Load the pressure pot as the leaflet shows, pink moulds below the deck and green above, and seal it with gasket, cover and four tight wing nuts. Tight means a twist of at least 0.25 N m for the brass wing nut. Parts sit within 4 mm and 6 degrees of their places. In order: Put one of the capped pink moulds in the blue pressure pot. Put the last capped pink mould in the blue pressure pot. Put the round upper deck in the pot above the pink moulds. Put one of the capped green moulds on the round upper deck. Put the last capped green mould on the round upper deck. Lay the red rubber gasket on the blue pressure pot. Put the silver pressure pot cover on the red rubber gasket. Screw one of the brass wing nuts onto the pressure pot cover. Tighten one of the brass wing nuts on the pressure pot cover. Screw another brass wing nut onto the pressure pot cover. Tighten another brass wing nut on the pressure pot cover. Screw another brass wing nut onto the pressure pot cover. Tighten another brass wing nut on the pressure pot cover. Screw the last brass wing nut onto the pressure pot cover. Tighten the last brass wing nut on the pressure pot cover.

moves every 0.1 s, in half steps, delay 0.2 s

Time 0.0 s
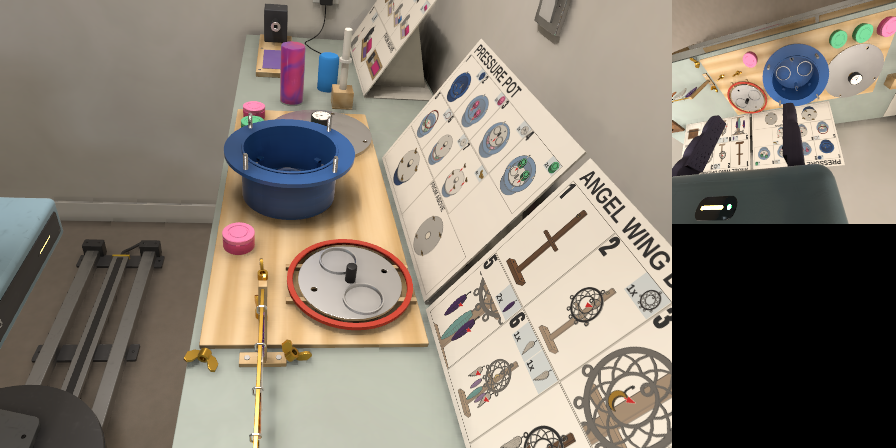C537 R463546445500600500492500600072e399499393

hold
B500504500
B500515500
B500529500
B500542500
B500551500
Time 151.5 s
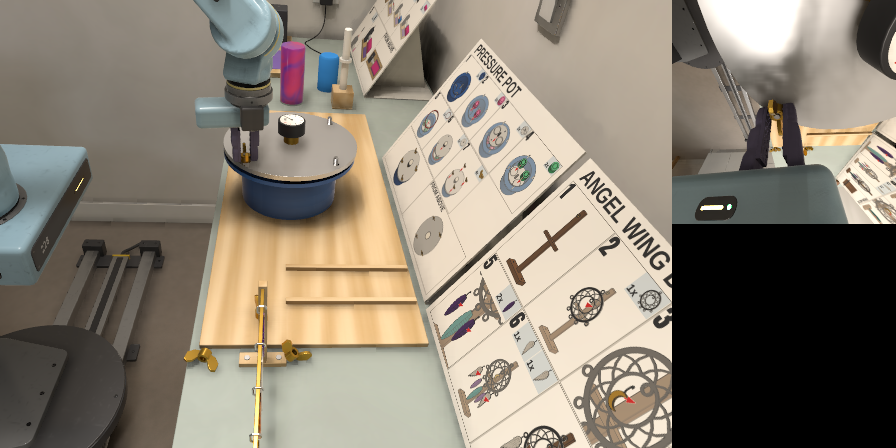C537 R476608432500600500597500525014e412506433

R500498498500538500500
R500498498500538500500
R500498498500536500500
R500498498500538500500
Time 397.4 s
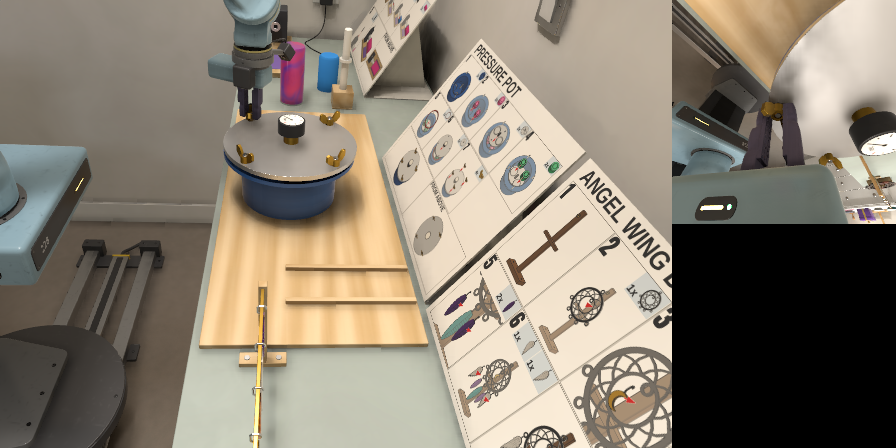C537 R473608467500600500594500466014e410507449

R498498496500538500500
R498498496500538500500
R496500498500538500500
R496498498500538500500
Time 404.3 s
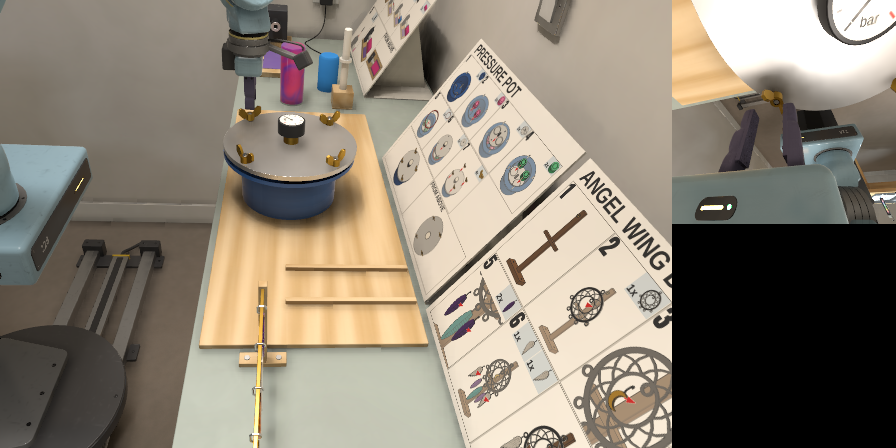C537 R472602465500600499507499400030e420512415

R500518502
R500512504e511508495
R500506502
hold
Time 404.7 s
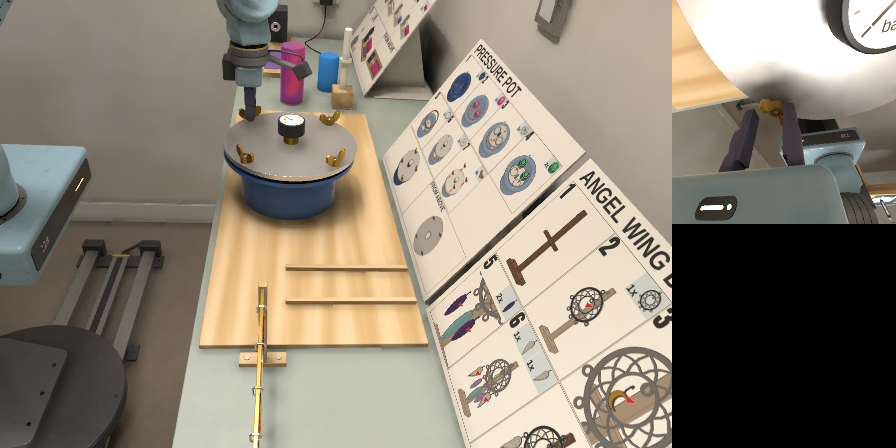C537 R472606465500600499507499400030e423513416

hold
hold
R500500502500500500470
hold
hold
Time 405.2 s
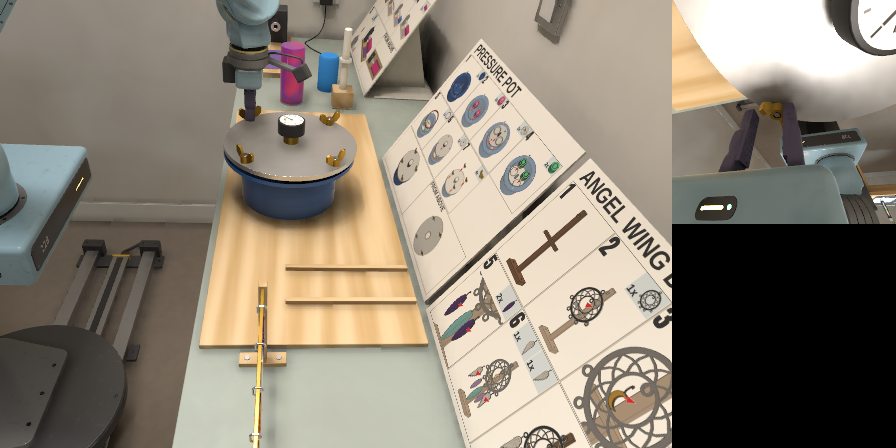C537 R472608465500600499507499400030e424514415

hold
hold
R500500500
hold
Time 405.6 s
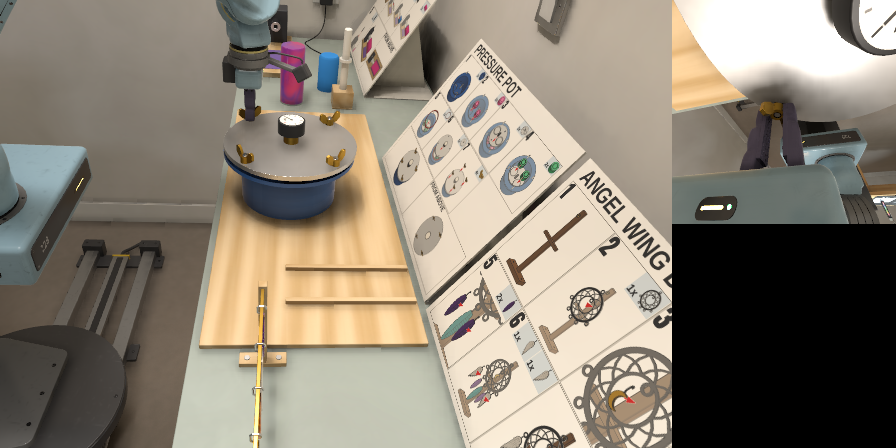C537 R472608466500600499507499400014e424514415

hold
R500500500500508500500
R500500500500518500500
R498500500500526500500
R498500502500534500500
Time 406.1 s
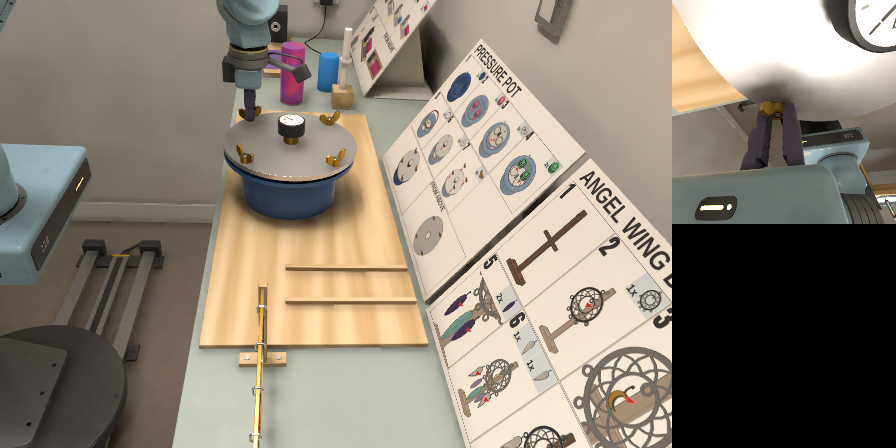C537 R472608466500600499503499400014e423514415

R498500502500538500500
R498500502500538500500
R498502502500538500500
R498502502500538500500
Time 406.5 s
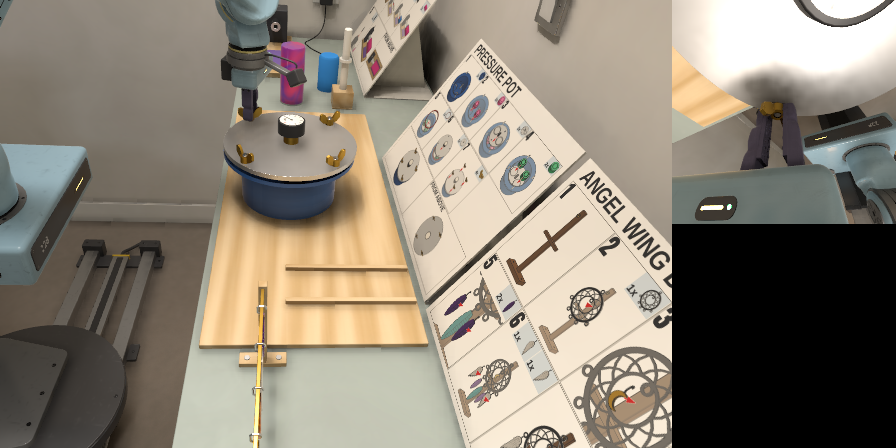C537 R471608466500600499478499403014e422513417

R500502502500538500500
R500500502500536500500
R500502502500536500500
R500502502500538500500
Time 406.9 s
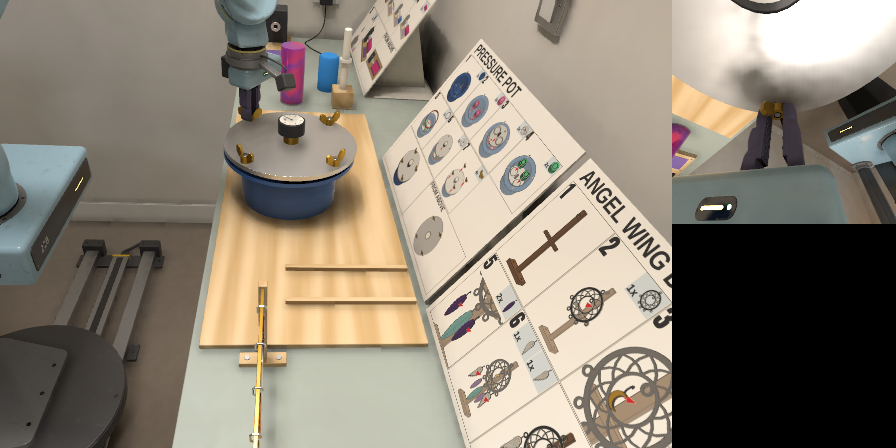C537 R471608466500600499454499411014e421512419

R500502504500538500500
R500502504500538500500
R500500504500536500500
R500500504500536500500
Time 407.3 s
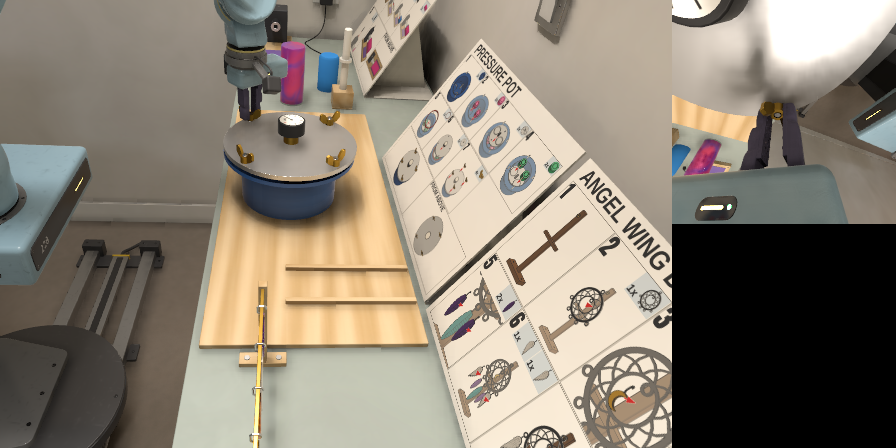C537 R470608466500600500431499428014e420510422

R500500504500538500500
R500500504500538500500
R500500504500538500500
R502500504500538500500
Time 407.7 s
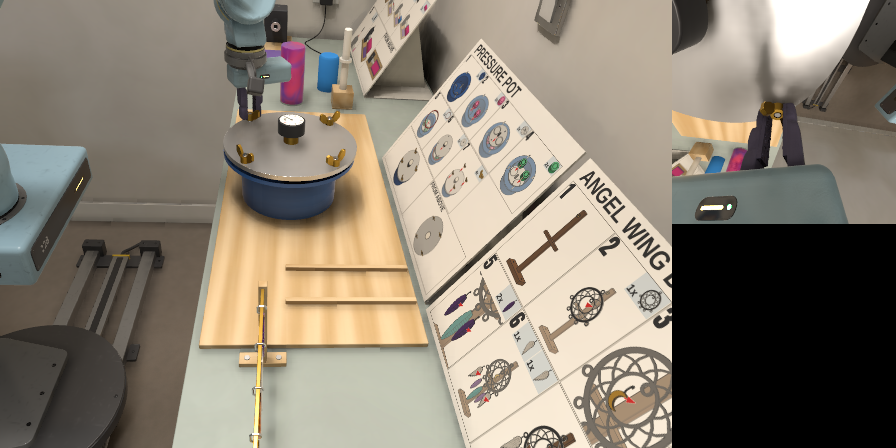C537 R470608466499600500412499453014e418509424

R502500504500538500500
R500500504500536498500
R500500504500536498500
R500500504500538500500
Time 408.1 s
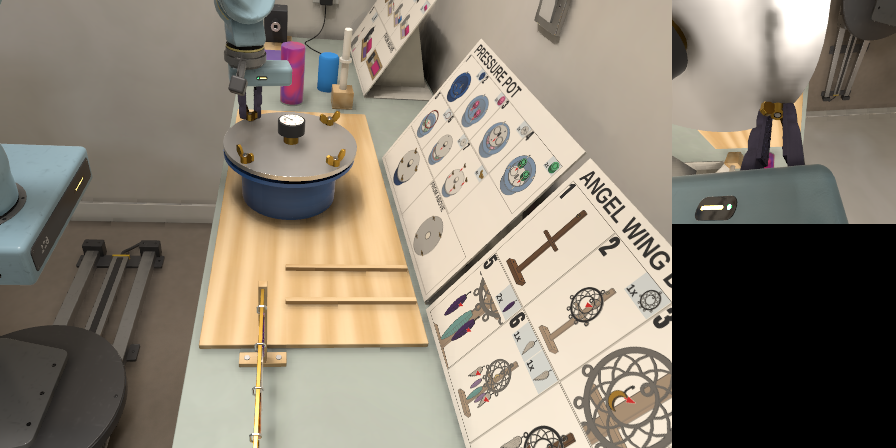C537 R470608467499600500402499480014e417509427

R500500504500538500500
R500500504500536500500
R502500504500536500500
R502500504500538500500
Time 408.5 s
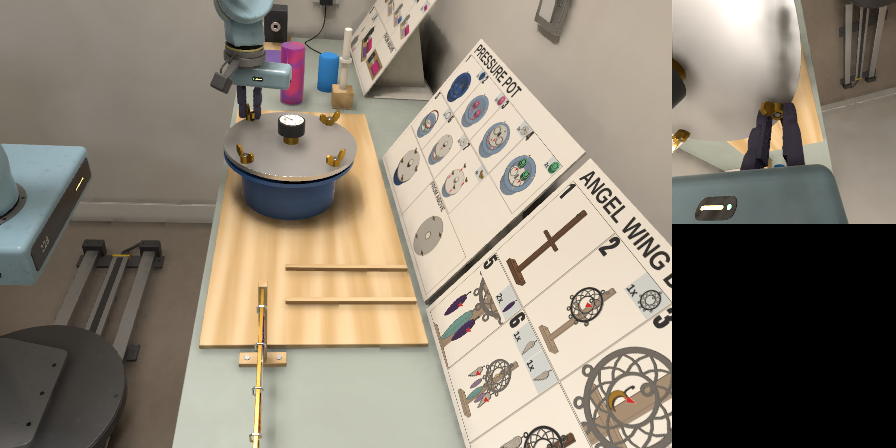C537 R470608467500600500400500508014e416508429

R502500504500538500500
R502500504500538500500
R502500504500538500500
R502500502500536500500
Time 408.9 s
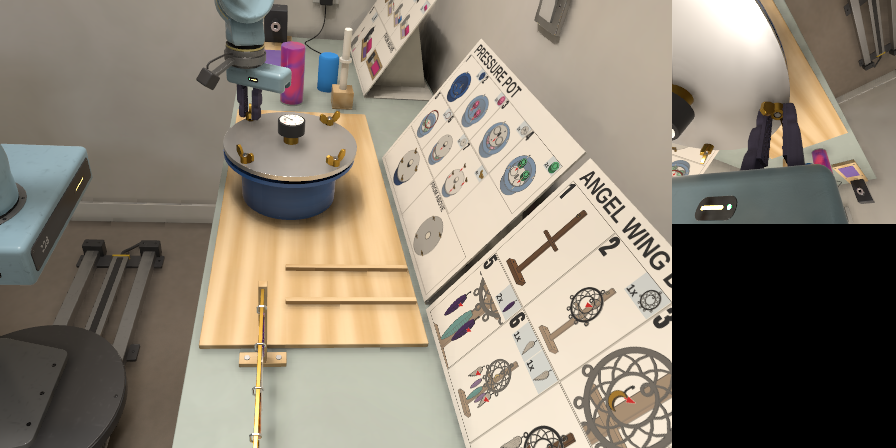C537 R470608468500600500407500536014e415508432

R504500502500536500500
R504500502500538500500
R504500502500538500500
R504498502500536498500
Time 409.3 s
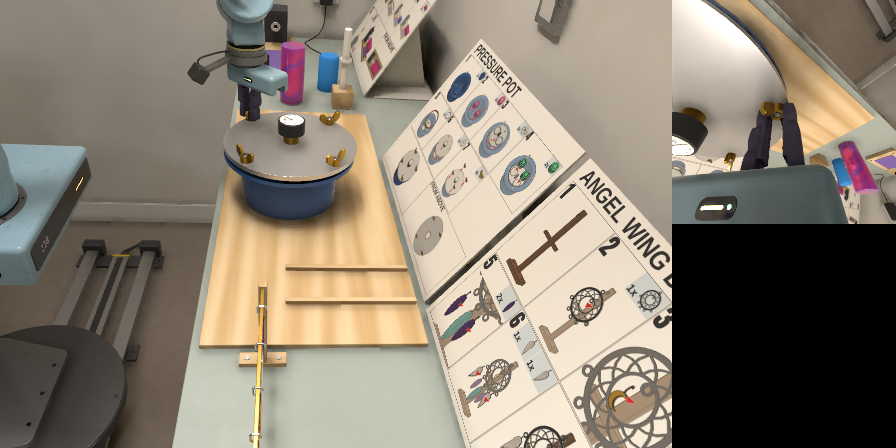C537 R470608468500600500418500558014e415507434

R504498502500538498500
R504500502500538500500
R504500502500538500500
R504500502500536500500
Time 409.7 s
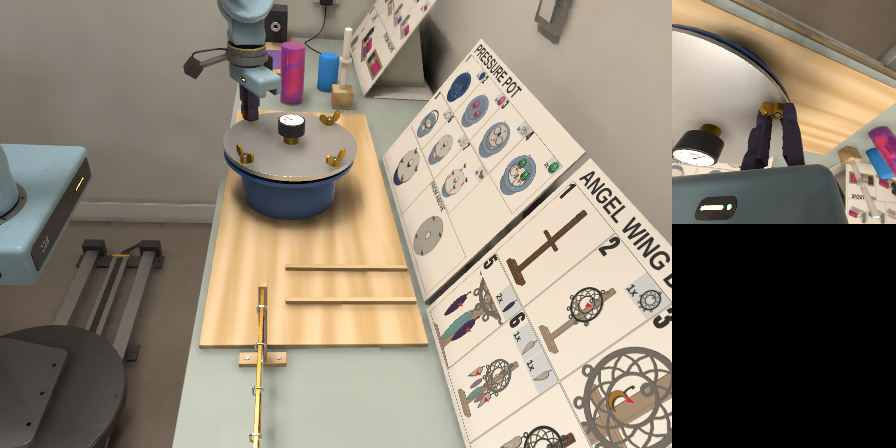C537 R470608469500600500441500581014e414507436

R504500502500536500500
R504500500500538500500
R504500500500538498500
R504498500500536498500
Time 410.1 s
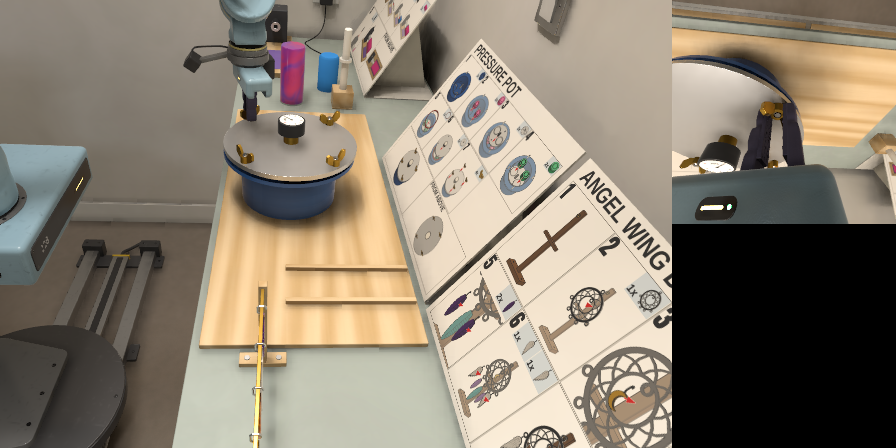C537 R471608469500600500466500594014e414507438

R504498500500530500500
R504498500500522500500
hold
hold
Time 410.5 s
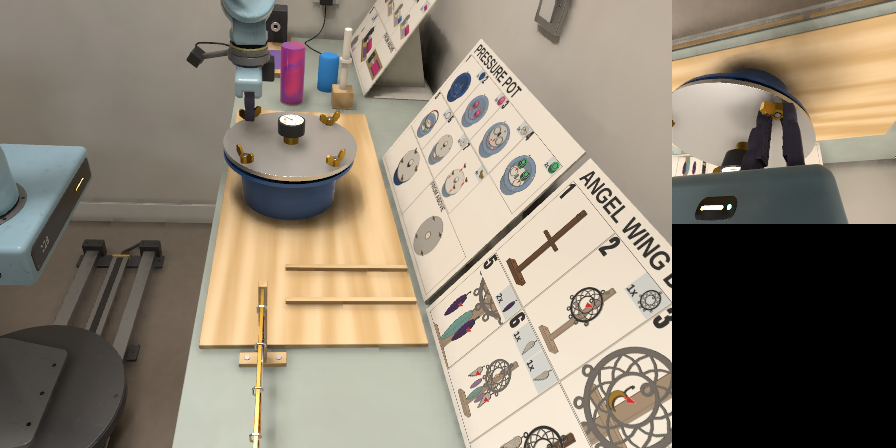C537 R471608469500600500490500599014e413507440

R502498500500500500500
hold
R502498500500502500500
R502498500500508500500
R504498500500516500500
R504498500500524500500
